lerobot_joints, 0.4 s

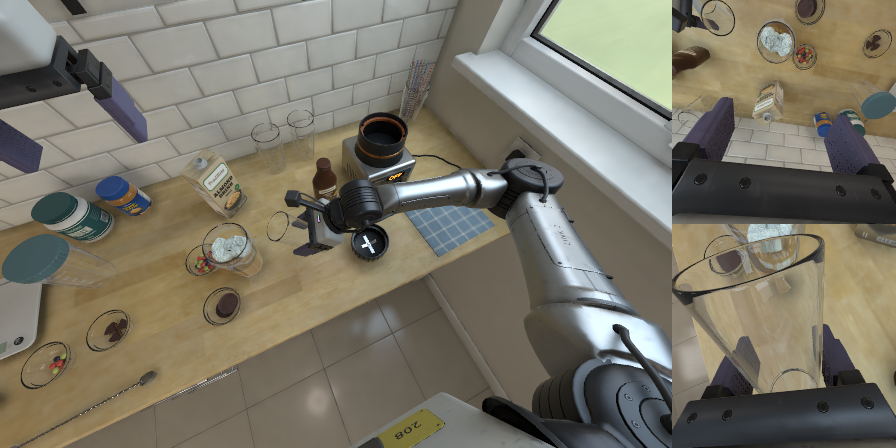R joints 69 44 -82 124 -110 45 5, 443 -37 135, 20 71 -67, 96 -27 0, 62. L joints 111 30 -74 89 -70 115 -114, 497 143 450, 0 0 -100, 0 100 0, 94. Torso joints 478. Camera 218 -26 617, 42 -18 -89, -40 -91 0
{"right_j1.pos": 68.8, "right_j2.pos": 44.2, "right_j3.pos": -81.8, "right_j4.pos": 123.6, "right_j5.pos": -109.8, "right_j6.pos": 45.0, "right_j7.pos": 4.9, "right_grip.pos": 66, "left_j1.pos": 110.8, "left_j2.pos": 30.1, "left_j3.pos": -74.2, "left_j4.pos": 89.4, "left_j5.pos": -70.4, "left_j6.pos": 115.4, "left_j7.pos": -113.7, "left_grip.pos": 100, "t1.pos": 478.0}

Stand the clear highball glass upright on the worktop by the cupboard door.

{"right_j1.pos": 58.1, "right_j2.pos": 47.6, "right_j3.pos": -77.2, "right_j4.pos": 130.7, "right_j5.pos": -127.6, "right_j6.pos": 37.1, "right_j7.pos": 16.5, "right_grip.pos": 55, "left_j1.pos": 110.8, "left_j2.pos": 30.2, "left_j3.pos": -74.2, "left_j4.pos": 89.4, "left_j5.pos": -70.5, "left_j6.pos": 115.3, "left_j7.pos": -113.7, "left_grip.pos": 100, "t1.pos": 478.1}
